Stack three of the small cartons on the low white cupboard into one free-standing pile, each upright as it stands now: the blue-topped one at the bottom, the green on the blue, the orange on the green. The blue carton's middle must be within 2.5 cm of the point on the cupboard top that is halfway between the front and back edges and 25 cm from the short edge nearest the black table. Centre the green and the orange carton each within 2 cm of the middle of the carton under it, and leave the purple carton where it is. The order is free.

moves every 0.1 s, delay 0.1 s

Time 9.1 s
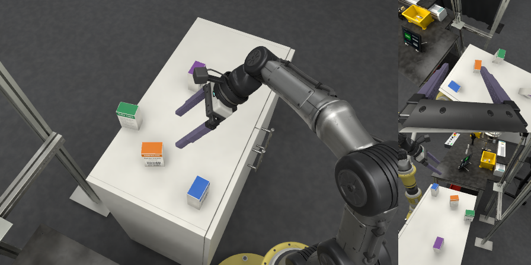C560 R487665346433574490497510599080e552595287

hold
R500507497501502502500
R499517492502505504500
R500527488504509506500
R503535484504512507500
R510540484504514505500
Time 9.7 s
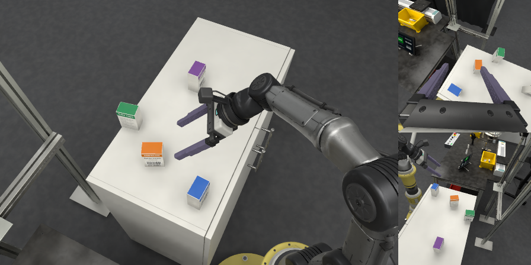C560 R487674342428569500506506600080e554596282

R516541486504516502500
R520540487503516501500
R521540486502515500500
R521541486502514499500
R519541486501513499500
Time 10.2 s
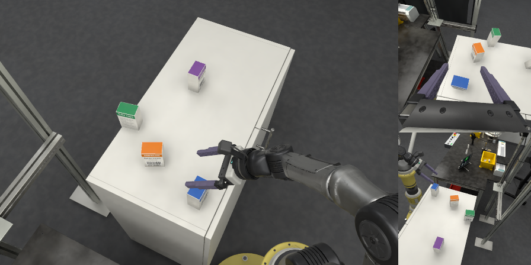C560 R496697333429566526535501594080e557600273

R514537488501511500500
R507530492501507500500
R503519496500504500500
hold
R500501500
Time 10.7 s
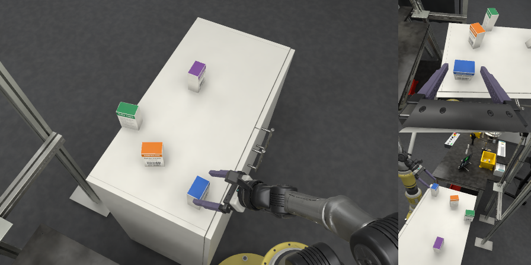C560 R502713329433565537548500588080e559611268

hold
hold
R497507502
R492519505
R487529507
R484534508
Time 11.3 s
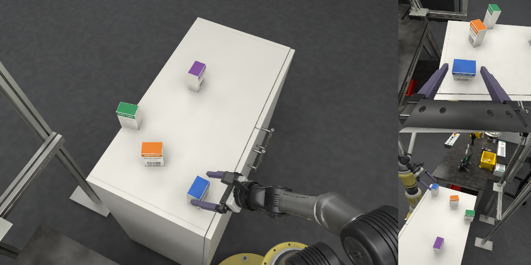C560 R499718330433565536548500588080e558614272

R486530507e487522522
R491520505500500500497e488512519
R495511503e491505514
R498505501500500500497e494501509
R499502500e497500505
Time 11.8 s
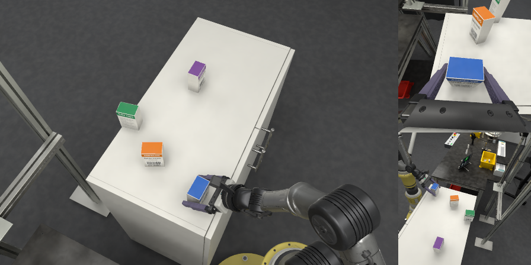C560 R494730333433565536548500588077e551624283

R500501500500500500497e499500502
R500500501
R500500500500501500497
hold
R500500500500500500497
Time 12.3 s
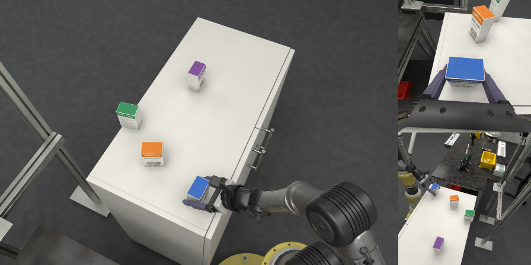C560 R493731333434565537549500587068e551624284

hold
R500499500500500500497
R500500500
R500498501500500500497
R499490504
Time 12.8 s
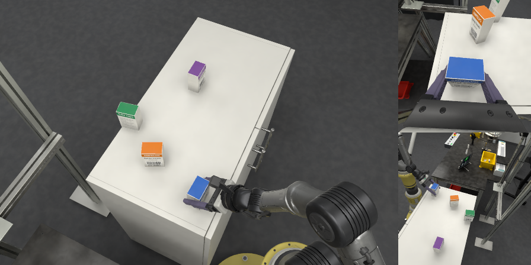C560 R493731333434565537549500587061e551623284

R499482510500500500497
R498479521500500500497
R497479531500500500497
R498482541500500500497
R499488547500500500497
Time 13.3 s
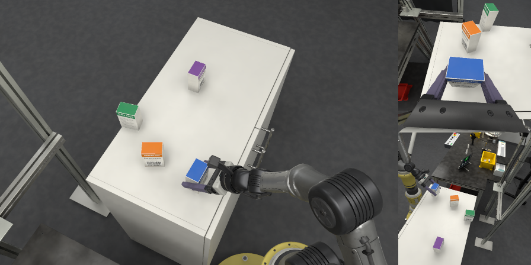C560 R493721345434565537549500587061e550617287

R499495549501500500497
R498500549501500500497
R493504548500499500497
R486506545500498500497
R478505536500498500497
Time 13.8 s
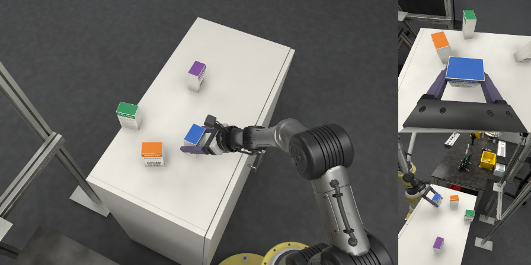C560 R490720372433566535547500588061e546618307

R474505527501498500497
R478507517501498500497
R485507509500499501497
R492504504500500501497
R498501501501500500497
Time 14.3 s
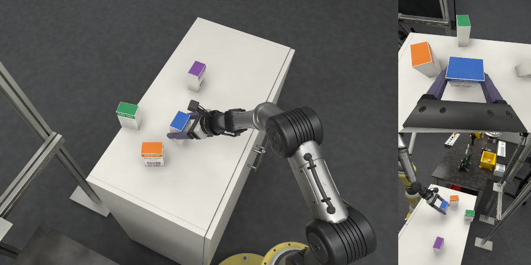C560 R480723383432565533544500590061e539625320

R500500500501500500497
R500499500500500500497
R500500499500500500497
R500502499500500500497
R500507500500500500497
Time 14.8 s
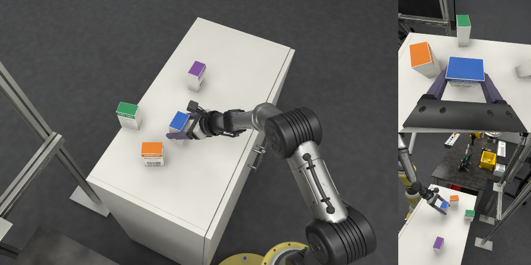C560 R480724383432565533544500590061e539625320

R500513500500500500497
R500514500
R500510500
R501507500
R501505500500500500519
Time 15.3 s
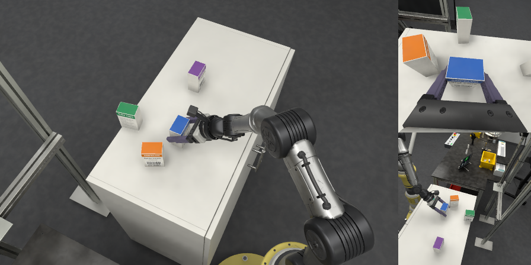C560 R479730383432565533544500590061e538629322

R500503500
hold
hold
hold
hold
R498488501
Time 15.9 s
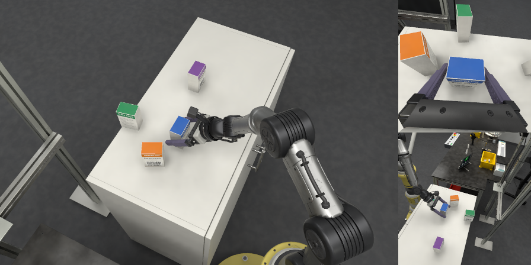C560 R480731383432565533544500590080e538630323

R494475503500499500500
R485468507500497501500
R475467512501494502500
R466473514501492503500
R460479515501492504497
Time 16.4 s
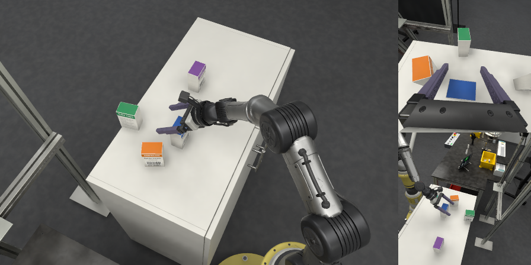C560 R471716387428563530538500593080e536624322

R457487515501493504497
R457493514501494503497
R464499511501496502500
R474503508501497501497
R487503504
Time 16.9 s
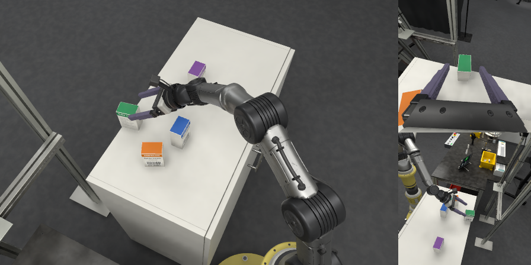C560 R450712394423559522527500596071e526629330

R497501502500500501497
hold
R500500500500500500497
hold
R500500499500500500497
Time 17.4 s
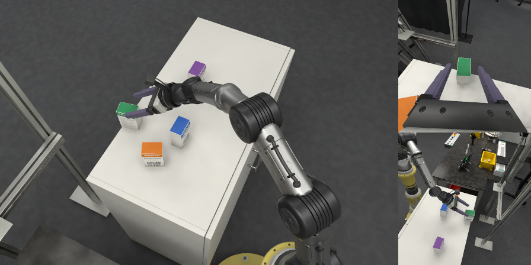C560 R447712395422559521526500596065e525631331

R499503500
R494512502
R487523503
R482532504
R481534505
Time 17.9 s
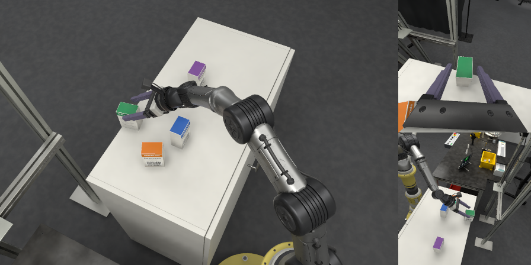C560 R443720396422559521526500597062e522635333

R486527504
R491516502500500500497
R496508501500500500497
R498503501500500500497
hold
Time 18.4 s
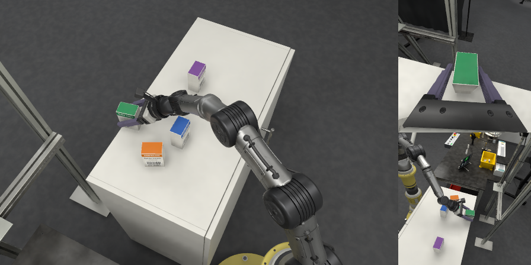C560 R438730398422559521526500597056e516646337

R500500500500500500497
hold
R500500500500501500497
hold
R500500500500500500497
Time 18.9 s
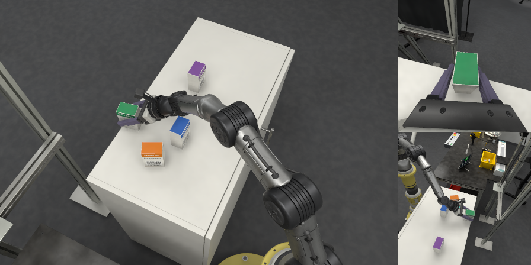C560 R438730398422559521527500596050e516646337

hold
R500500501500500500497
hold
R500500500500500500497
hold
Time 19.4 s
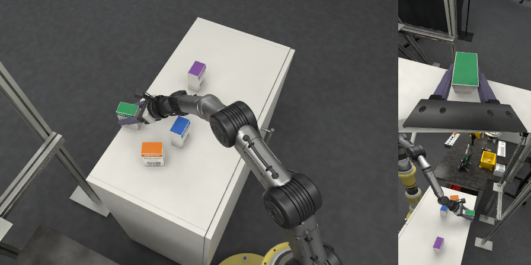C560 R438730398422559521527500596041e516646337

R500500500500500500497
hold
R500500500500500500497
hold
R500500500501500500497
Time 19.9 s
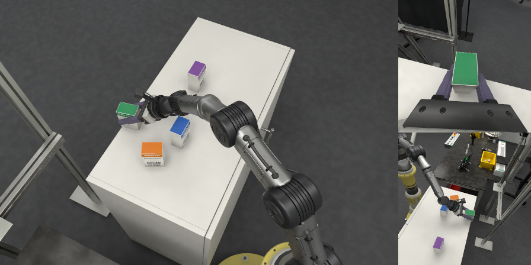C560 R438730398422559521527500596039e516646337

R502495499500500500497
R504486498500500500497
R510476497500501500497
R517470494500501500497
R524468492500501500497
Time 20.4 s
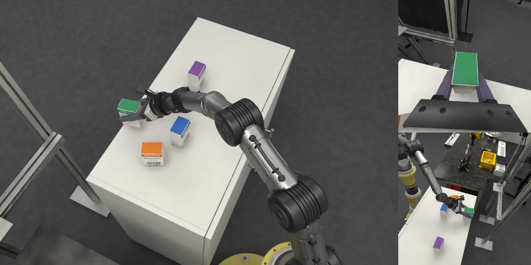C560 R441723397422559522528500596039e518641335

R528467490500502500497
R530466489500503500497
R532466489500503500497
R536473488499505500497
R539481486499506500497
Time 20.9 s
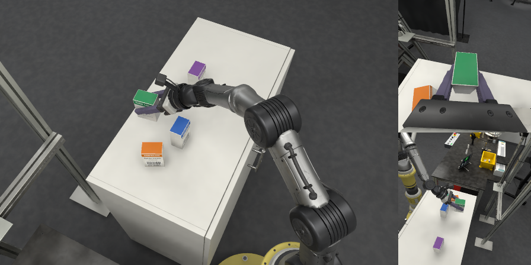C560 R458704391423559527533500594039e530623325

R540488486500506499497
R538494487500506499497
R531499490500505500497
R522503493500503500497
R512504496500502500497
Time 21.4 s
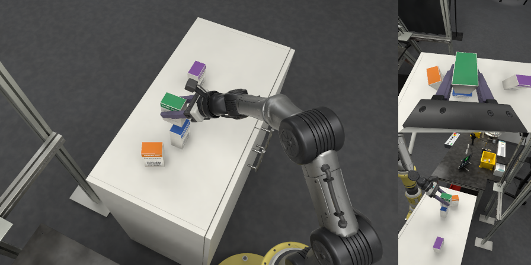C560 R477700384427559535543500590039e542614312

R504502498500501500497
R501501499499500500497
R500500500499500499497
R500500500500500499497
R499500500500500500497
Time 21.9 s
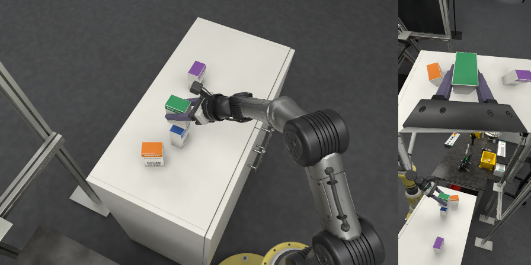C560 R479701383428559536544500590039e543614311

R500500500500500500497
R500504500500500500497
R500511500
R500515500
R500513500
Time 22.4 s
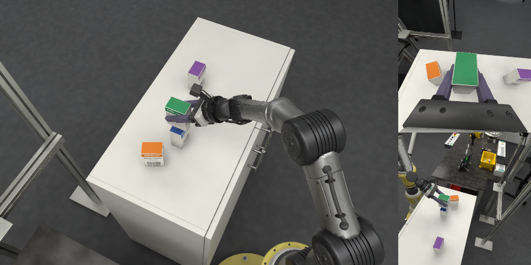C560 R479704383428559535544500590039e543615312

R500509500
R500506500500500500540
R500503500500500500540
R500502500500500500532
hold
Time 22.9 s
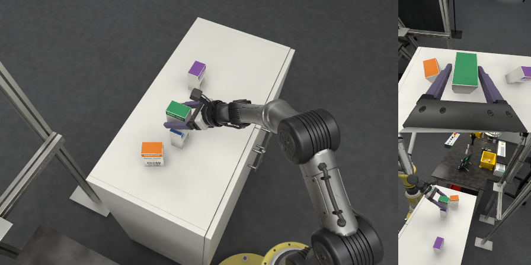C560 R479708383428559536544500590069e542617314

hold
hold
R500487500
R500473500
R500461500500502500500
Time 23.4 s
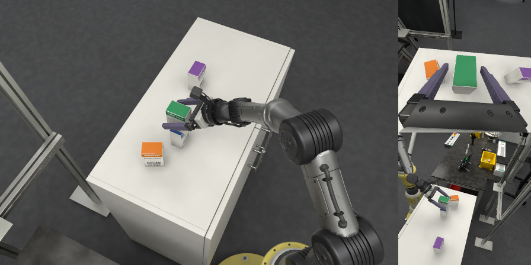C560 R479704383428559536544500590079e542616313

R499455501500504500500
R498453502500508500500
R497457502500512500500
R496469502500515500500
R495483502500517500500
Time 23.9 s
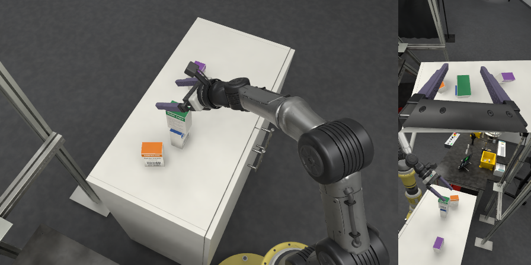C560 R478680384434559546557500582079e545604301

R495493501500517500500
R495500498500517500500
R494504494500517500500
R493506490500517500500
R491509483500517500500
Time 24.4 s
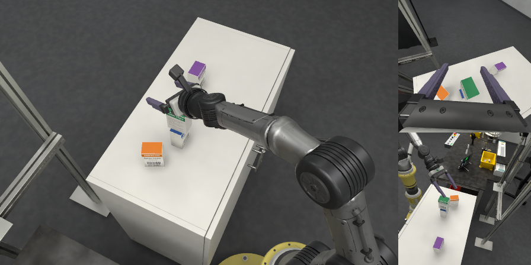C560 R475679383451559564579500561079e543604292

R488512476500517500500
R487518470500517500500
R488525466500517500500
R489531469500517500500
R491536474500517500500
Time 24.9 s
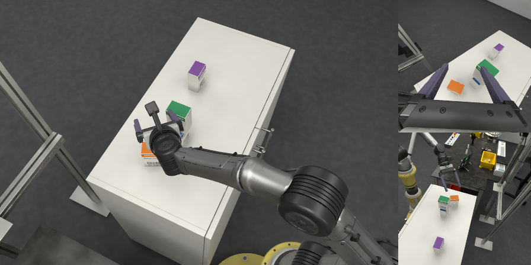C560 R469687369474559576595500532079e538613286

R493541478500517500500
R495542482500516500500
R496537489500512500500
R498528494500509500500
R499515498
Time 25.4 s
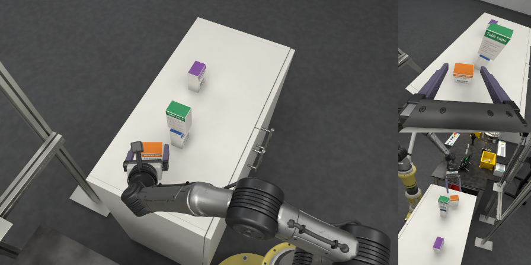C560 R465710357499559581600500501079e519626287

hold
hold
R500500500
R500502501
R499512507
R499524514
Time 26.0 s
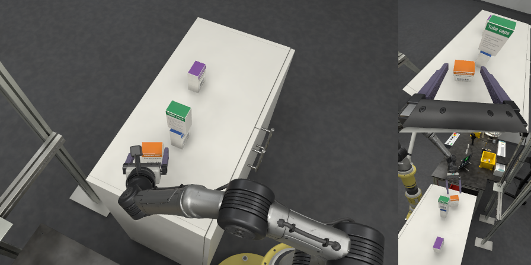C560 R465713357501559581600500499079e516628288

R500532518
R500533519500500500500
R501526514
R500517509500500500497
R500509505
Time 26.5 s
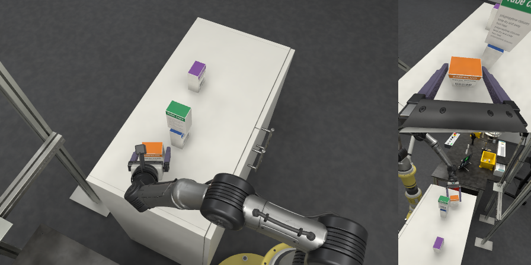C560 R465728366501559581600500498079e510638294

R500503502500500500497
hold
R500500500500500500497
hold
R500500500500500500497
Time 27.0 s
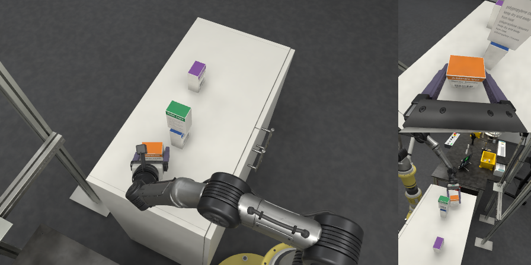C560 R465730367501559581600500498071e509640295

hold
R500500500500500500497
hold
R500500500500500500497
hold
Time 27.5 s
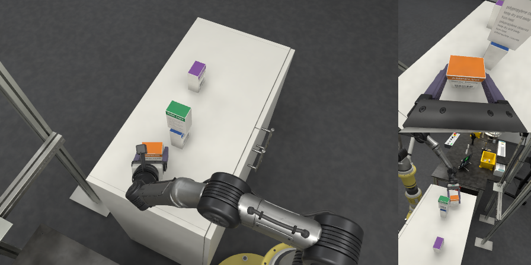C560 R465730367501559581600500498065e509640295

R500500500500500500497
hold
R500496500500500500497
R500487500
R500475500500500500497
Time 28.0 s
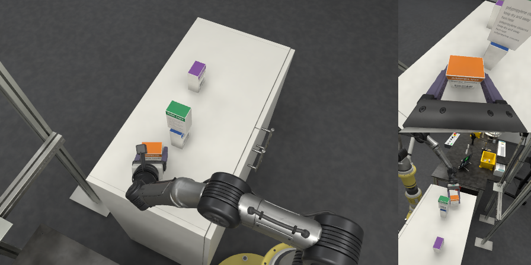C560 R465730367501559581600500498061e509640295

R500464500500500500497
R501457500500500500497
R501452500500500500497
R502450501500500500497
R504450501500500500497
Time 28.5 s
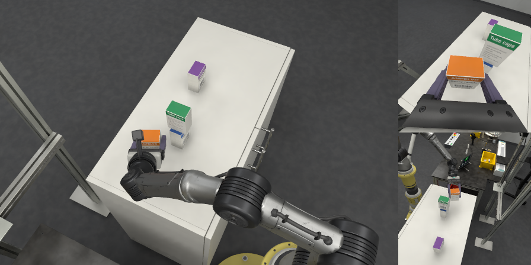C560 R465709367501559581600500499060e516627292

R507451503500500500497
R511452506500501500497
R517457512500501500497
R524466522500500500497
R527477529500500499497
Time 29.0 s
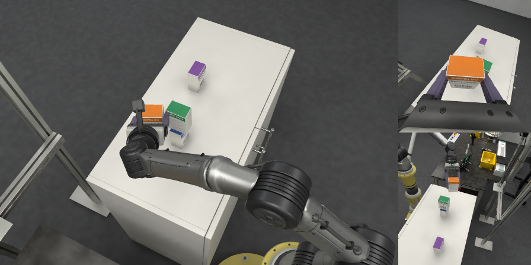C560 R471683370501559581600500498060e528614288

R527489531501500499497e514499505
R524498527501501500497
R517504520500501500497
R510506512500500500497
R504504505500500500497
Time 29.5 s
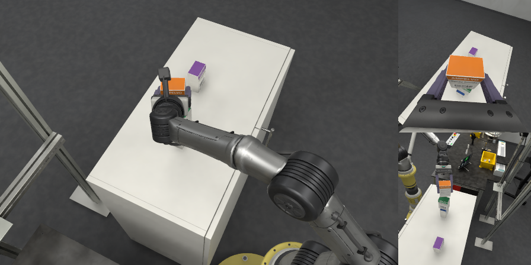C560 R484677385502559581600500498060e535612291

R501501501500500500497
R500500499500500500497
R500500499500500500497
R500500500500500500497
R500500500500500500497
R500506500500500500497
R499513500500500500497
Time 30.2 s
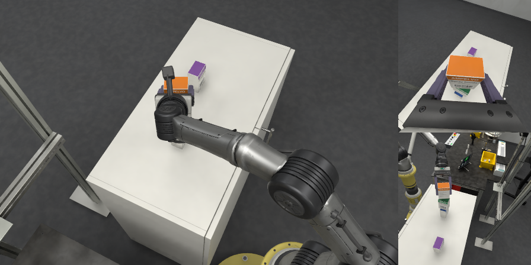C560 R485679386502559581600500498060e535613292

R500514500
R500512500
R500508500
R500505500500500500519
R500503500
